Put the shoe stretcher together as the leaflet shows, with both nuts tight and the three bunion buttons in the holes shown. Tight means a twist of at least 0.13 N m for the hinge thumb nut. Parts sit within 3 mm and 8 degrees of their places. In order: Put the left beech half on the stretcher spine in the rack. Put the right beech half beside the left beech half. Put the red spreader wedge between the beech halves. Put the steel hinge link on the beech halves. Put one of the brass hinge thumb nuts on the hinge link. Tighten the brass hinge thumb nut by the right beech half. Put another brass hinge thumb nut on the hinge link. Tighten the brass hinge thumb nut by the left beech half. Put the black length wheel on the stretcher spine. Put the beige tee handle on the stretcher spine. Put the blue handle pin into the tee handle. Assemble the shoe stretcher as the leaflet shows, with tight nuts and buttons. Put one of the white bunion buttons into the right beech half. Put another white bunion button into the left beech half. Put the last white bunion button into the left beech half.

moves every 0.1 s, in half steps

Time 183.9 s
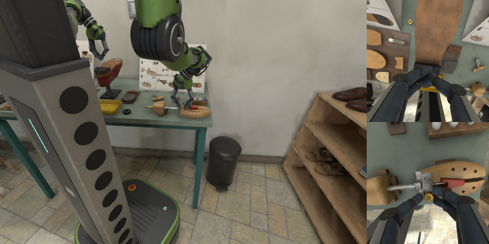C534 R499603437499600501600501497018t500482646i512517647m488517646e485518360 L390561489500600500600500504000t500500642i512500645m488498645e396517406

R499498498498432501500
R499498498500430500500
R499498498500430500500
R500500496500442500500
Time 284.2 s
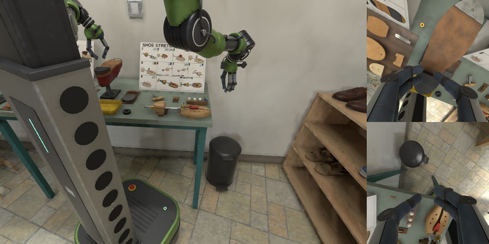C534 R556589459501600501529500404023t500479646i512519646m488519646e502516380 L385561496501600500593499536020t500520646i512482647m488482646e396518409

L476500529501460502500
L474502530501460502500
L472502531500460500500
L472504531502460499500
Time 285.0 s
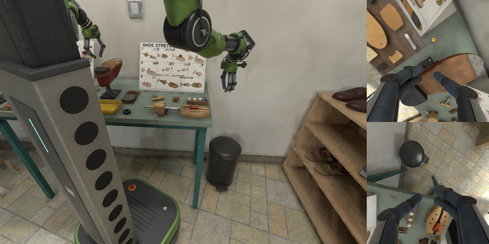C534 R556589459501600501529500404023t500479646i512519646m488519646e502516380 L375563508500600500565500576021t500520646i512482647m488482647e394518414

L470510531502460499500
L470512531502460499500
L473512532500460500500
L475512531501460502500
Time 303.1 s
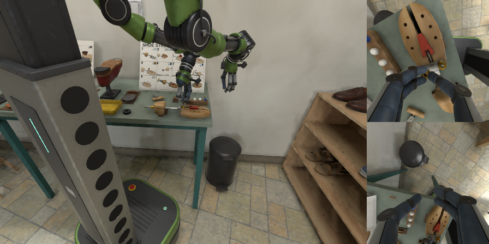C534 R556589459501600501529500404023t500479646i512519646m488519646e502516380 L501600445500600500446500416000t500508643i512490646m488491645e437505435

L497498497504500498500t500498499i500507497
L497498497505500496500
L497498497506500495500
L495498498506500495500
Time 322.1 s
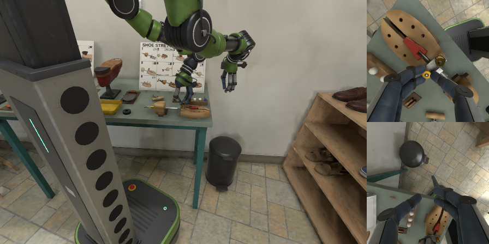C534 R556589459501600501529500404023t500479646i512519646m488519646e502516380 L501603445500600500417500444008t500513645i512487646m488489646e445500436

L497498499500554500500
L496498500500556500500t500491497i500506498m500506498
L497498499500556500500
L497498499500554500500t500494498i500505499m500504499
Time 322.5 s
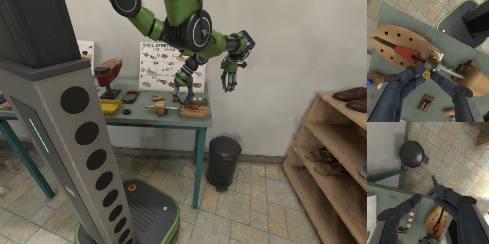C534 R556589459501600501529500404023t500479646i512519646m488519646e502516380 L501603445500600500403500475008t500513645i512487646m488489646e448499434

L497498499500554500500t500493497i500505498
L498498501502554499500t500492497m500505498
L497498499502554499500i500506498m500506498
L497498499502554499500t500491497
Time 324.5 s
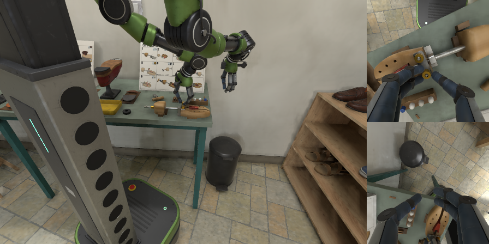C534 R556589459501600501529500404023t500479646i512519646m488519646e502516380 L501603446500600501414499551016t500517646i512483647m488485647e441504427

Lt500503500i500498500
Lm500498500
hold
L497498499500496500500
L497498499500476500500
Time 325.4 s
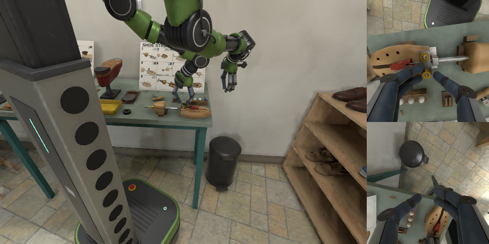C534 R556589459501600501529500404023t500479646i512519646m488519646e502516380 L501603445500600501402499520020t500519646i512482647m488482647e446501429

L497498497497430499500
L495498498498430501500
L497498497498430501500
L497496499500430500500
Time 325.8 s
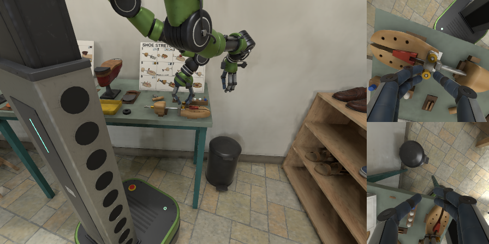C534 R556589459501600501529500404023t500479646i512519646m488519646e502516380 L501603445500600500403500476020t500519646i512482647m488482647e448499433

L497498499500430500500
L497498499500430500500
L497498499499430498500
L497498497499430498500
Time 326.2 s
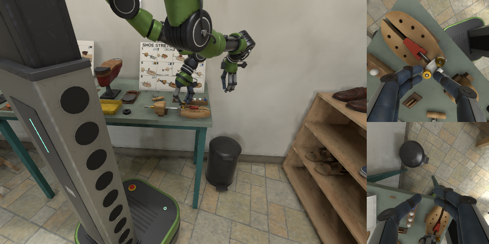C534 R556589459501600501529500404023t500479646i512519646m488519646e502516380 L501603445499600500422500437020t500519646i512482647m488482647e445501436

L496500500499434498500
L497500499500454500500
hold
hold
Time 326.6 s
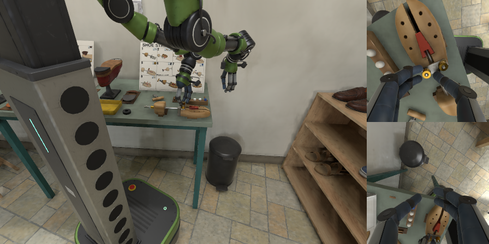C534 R556589459501600501529500404023t500479646i512519646m488519646e502516380 L501603445499600500445500416020t500519646i512482647m488482647e440504436

L497498499
hold
hold
Lt500495500i500504500m500505500
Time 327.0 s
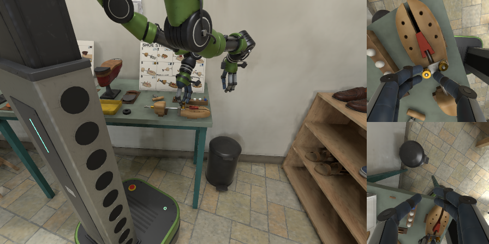C534 R556589459501600501529500404023t500479646i512519646m488519646e502516380 L501603445499600500445500416020t500519646i512482647m488482647e440504436

Lt500494500i500505500m500506500
Lt500494500i500505500
Lt500494500i500505500m500506500
Lt500499500i500501500m500506500
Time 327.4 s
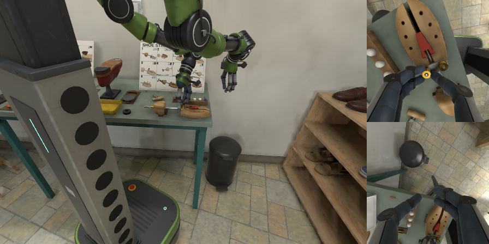C534 R556589459501600501529500404023t500479646i512519646m488519646e502516380 L501603445499600500445500416009t500513646i512486647m488488647e440504436

Lt500498499i500501499m500502499
Lt500494497i500504498m500503498
Lt500492497i500506498m500504498
Lm500504498
hold
L497498499499502498500
L498498501499518498500
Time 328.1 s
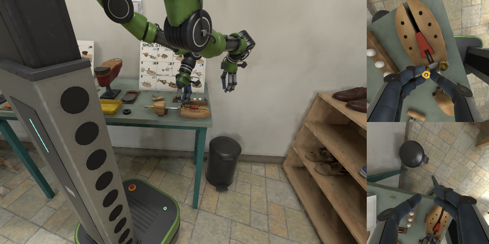C534 R556589459501600501529500404023t500479646i512519646m488519646e502516380 L501603445500600500444500417007t500512646i512486647m488489646e439504436

L498498501500538500500
L500498500500550500500
L498498501500554500500t500492497i500506498m500504499
L498498501500554500500m500505498
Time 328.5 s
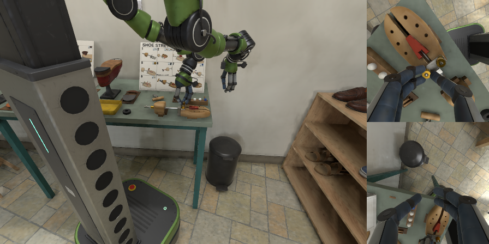C534 R556589459501600501529500404023t500479646i512519646m488519646e502516380 L501603445500600500423500437007t500512646i512487647m488489646e444501436

L497496499500556500500t500491496i500507497
L497496499500556500500
L497496499500556500500
L497498499502556499500
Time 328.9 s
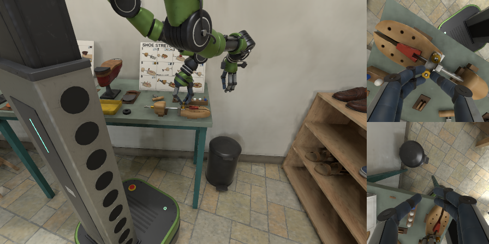C534 R556589459501600501529500404023t500479646i512519646m488519646e502516380 L501603445500600499406500466007t500512645i512487646m488489646e447499434

L499498498502556499500
L499498498500556500500
L499496498500554500500
L499498498500554500500
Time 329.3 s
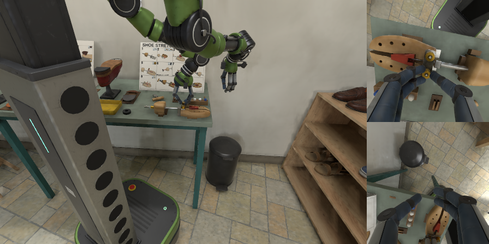C534 R556589459501600501529500404023t500479646i512519646m488519646e502516380 L501603446500600499400500500007t500512645i512487646m488490646e448499432

L498498496502556499500
L498498496502556499500
L497498497500556500500
L497498499500556500500
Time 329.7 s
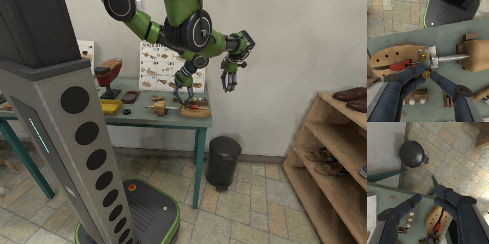C534 R556589459501600501529500404023t500479646i512519646m488519646e502516380 L501603446500600500406500533007t500512645i512487646m488490646e445502429

L497500499500552500500
L497498499502536499500
hold
L497498497500506500500
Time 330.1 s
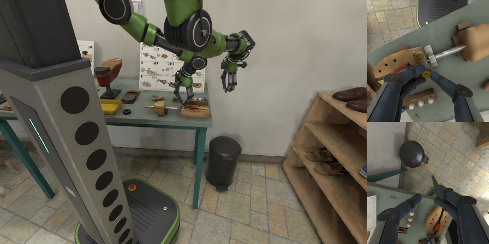C534 R556589459501600501529500404023t500479646i512519646m488519646e502516380 L501603446500600500414500551007t500512645i512487646m488490646e441504427

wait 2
Lt500493497i500505498m500503499
Lt500498499i500502499m500501499
Lt500501500i500499500m500499500
Lt500502500i500498500m500498500
Lt500503500i500497500m500497500
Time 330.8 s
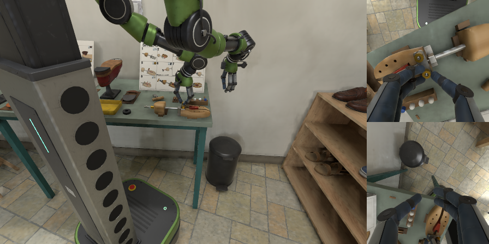C534 R556589459501600501529500404023t500479646i512519646m488519646e502516380 L501603446500600500414500552011t500514646i512485646m488488646e442504427

Lt500504500i500496500m500495500
hold
Li500499500m500496500
Lt500502500m500498500
hold
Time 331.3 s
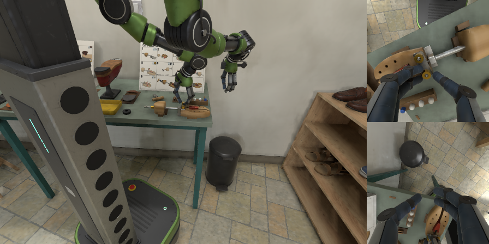C534 R556589459501600501529500404023t500479646i512519646m488519646e502516380 L501603446500600500414500552018t500518646i512483646m488483646e441504427

L497500499502496499500i500499500m500499500
L499500498502476499500i500499500
L499498498500452500500
L497498499500436500500
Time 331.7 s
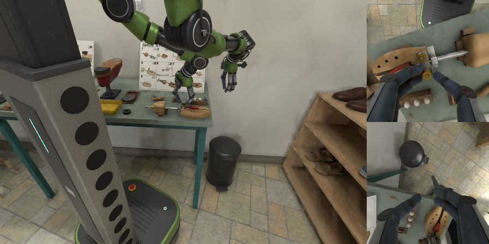C534 R556589459501600501529500404023t500479646i512519646m488519646e502516380 L501603445500600500406500535020t500519646i512482646m488482646e444502428

L495498498500430500500
L495498498500430500500
L497496499498430501500
L496496500498430501500
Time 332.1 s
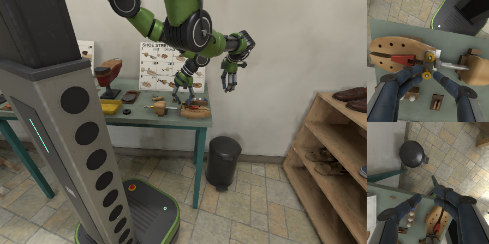C534 R556589459501600501529500404023t500479646i512519646m488519646e502516380 L501603445500600500400500492020t500519646i512482646m488482646e448499431

L497496497500430500500
L497498497500430500500
L497498497499430498500
L497498499499430498500
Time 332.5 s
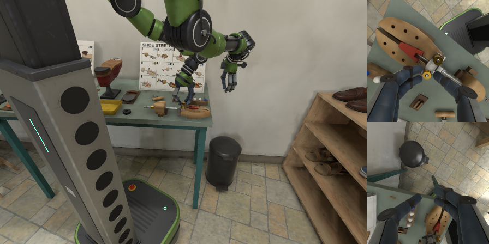C534 R556589459501600501529500404023t500479646i512519646m488519646e502516380 L501603445500600500413500451020t500519646i512482646m488482646e447499435

L496498500499430498500
L497498499500430500500
L497498499498434501500
L497498497498456501500
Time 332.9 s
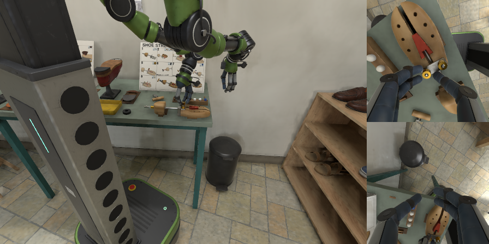C534 R556589459501600501529500404023t500479646i512519646m488519646e502516380 L501603445499600500441499419020t500519646i512482646m488482646e442503436

L497498499499478498500
hold
hold
hold
Lt500495500i500504500m500503500
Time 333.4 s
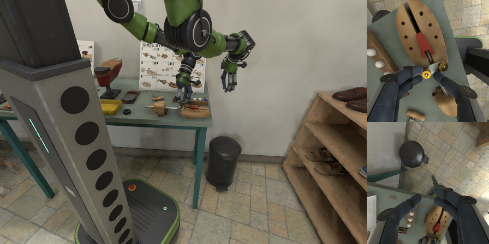C534 R556589459501600501529500404023t500479646i512519646m488519646e502516380 L501603445500600500446500416020t500519646i512482646m488482646e439504436

Li500505500m500504500
Lt500495500
Lt500494500i500505500m500504500
Lt500499500i500505500m500504500
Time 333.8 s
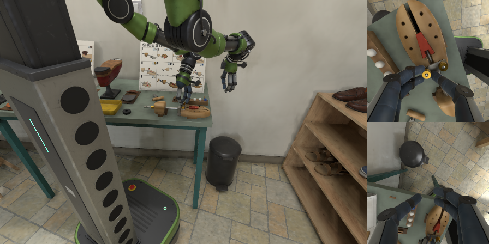C534 R556589459501600501529500404023t500479646i512519646m488519646e502516380 L501603445500600500445500416010t500514646i512486647m488486646e439504436

Li500500499m500504501
Lt500497499i500501499m500499500
Lt500493498i500503499m500502499
L497498499500504500500t500490496i500506498m500504497
L497498499500520500500t500492497m500504498
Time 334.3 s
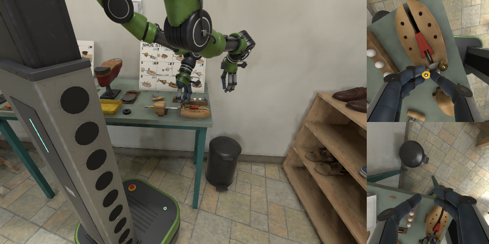C534 R556589459501600501529500404023t500479646i512519646m488519646e502516380 L501603445500600500444500417008t500512646i512487647m488487646e439504436

L498498501500536500500
L498498501500548500500
L498498501500554500500t500493497i500506498m500504498
L498498501500556500500t500492497m500505498
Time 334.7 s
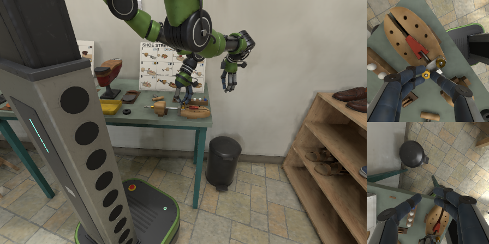C534 R556589459501600501529500404023t500479646i512519646m488519646e502516380 L501603445500600500423500437008t500512645i512487646m488488646e444501436

L498498501500556500500t500491496i500507498
L498498501500556500500
L498498501500556500500
L498498501502556499500
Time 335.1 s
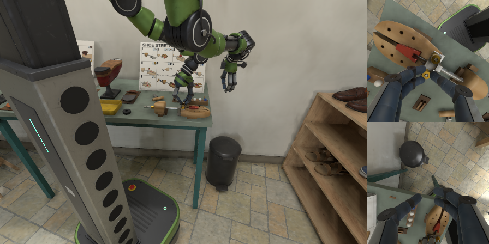C534 R556589459501600501529500404023t500479646i512519646m488519646e502516380 L501603445500600499406499467007t500512645i512488646m488488646e448498435

L498498501502554499500
L498498501502554499500
L498498501500556500500
L498498501500556500500
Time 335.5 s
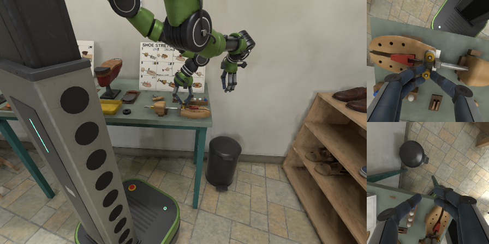C534 R556589459501600501529500404023t500479646i512519646m488519646e502516380 L501603445500600500400500500007t500512645i512488646m488488646e448499432

L498498501500556500500
L499498498502554499500
L499498498502554499500
L499498498502556499500
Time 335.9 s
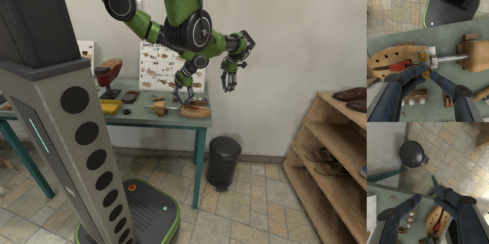C534 R556589459501600501529500404023t500479646i512519646m488519646e502516380 L501603446500600500406500533007t500512645i512488646m488488646e445501429

L499498498500552500500
L499498498500536500500
L499498498500518500500
hold
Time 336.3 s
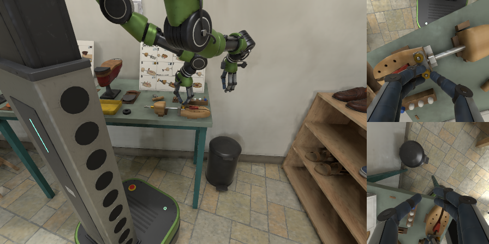C534 R556589459501600501529500404023t500479646i512519646m488519646e502516380 L501603446499600500414499551007t500512645i512488646m488488646e442504427

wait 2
Lt500495499i500503499m500502500
Lt500499500i500501500m500500501
Lt500502500i500498500m500498500
Lt500502500i500497500m500497500
Lt500503499i500496499m500495499
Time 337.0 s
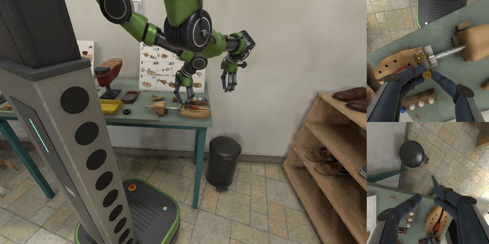C534 R556589459501600501529500404023t500479646i512519646m488519646e502516380 L501603446500600500414500552012t500515646i512486647m488486646e442504427

Lt500503500i500496500
Lt500503499m500498500
hold
L496498500500488500500
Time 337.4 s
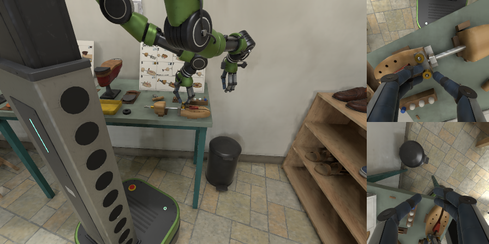C534 R556589459501600501529500404023t500479646i512519646m488519646e502516380 L501603446500600500414500551018t500518645i512483646m488483646e442504427

L495498498500464500500t500501500i500499500m500499500
L497498499500442500500m500499500
L497498499500432500500m500499501
L497496499500430500500
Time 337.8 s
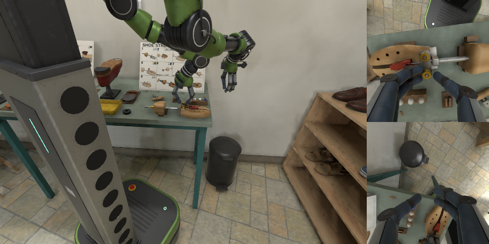C534 R556589459501600501529500404023t500479646i512519646m488519646e502516380 L501603445499600500402499520019t500519645i512482646m488482646e446501429

L495498498500430500500
L495498498500430500500
L495498498500430500500
L499496498500430500500
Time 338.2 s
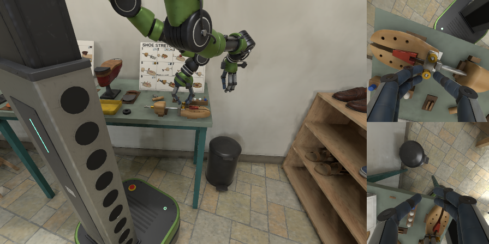C534 R556589459501600501529500404023t500479646i512519646m488519646e502516380 L501603445499600501403500476020t500519645i512482646m488482647e448499433

L497498499499430498500
L499498498499430498500
L497498499499430498500
L499498498500430500500
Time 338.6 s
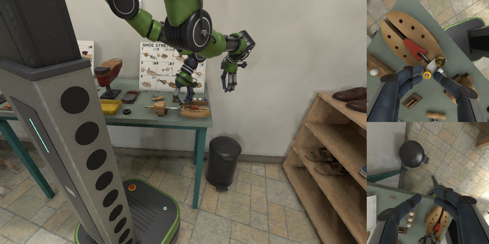C534 R556589459501600501529500404023t500479646i512519646m488519646e502516380 L501603445500600500422500437020t500519645i512482646m488482647e445500435

L497498499500430500500
L497498499499444498500
L496498500497468499500
hold
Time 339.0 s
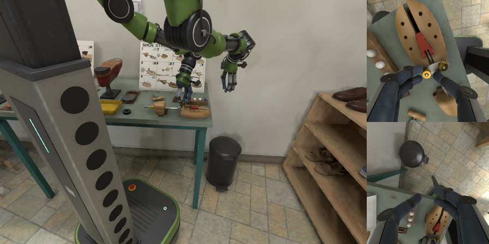C534 R556589459501600501529500404023t500479646i512519646m488519646e502516380 L501603445500600500445500417020t500519645i512482646m488482647e440504436

hold
L499498498500500500500
hold
hold
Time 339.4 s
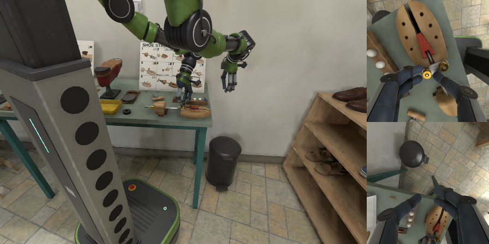C534 R556589459501600501529500404023t500479646i512519646m488519646e502516380 L501603445499600500445499416020t500519645i512482646m488482647e440503436

Lt500496500i500505500m500505500
hold
Lm500506500
Lt500496500i500505500m500506500
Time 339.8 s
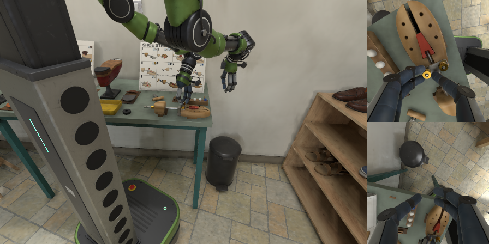C534 R556589459501600501529500404023t500479646i512519646m488519646e502516380 L501603445499600500445499416011t500515645i512487647m488487647e440503436

Lt500496500i500505500m500506499
Lt500501500i500505500m500501499
Lt500498499i500502499m500503498
Lt500494498i500503498m500505498
L495500498500510500500t500494498
L496500500500528500500t500494498i500504498m500506498
